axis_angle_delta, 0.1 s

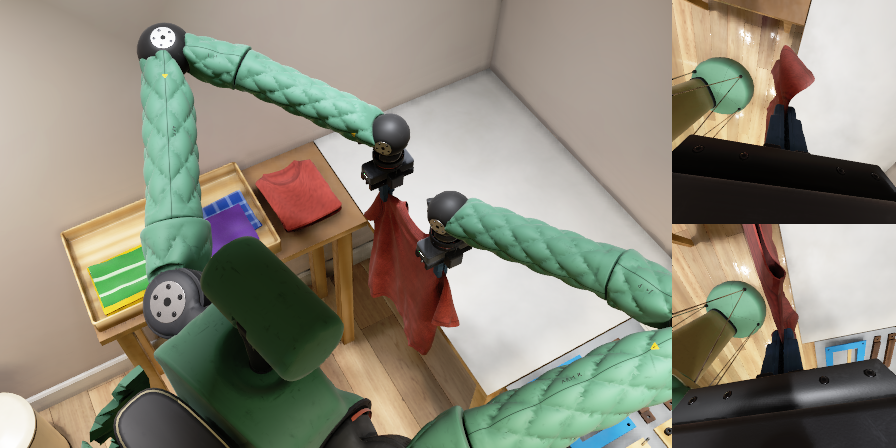R 533 -23 292, -1 0 -100, 93 -36 -1, 3. L 616 198 291, -1 0 -100, 94 -35 -1, 3. Base. Camera -186 -426 1620, 41 40 -82, 67 -75 -4

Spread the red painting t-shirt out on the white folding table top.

right position: 1.7 -0.7 -1.5; rotation: 0.21 0.98 0.01 0.7; gripper: 0.4
left position: 1.7 -0.6 -1.5; rotation: 0.03 1.00 0.07 0.6; gripper: 0.1
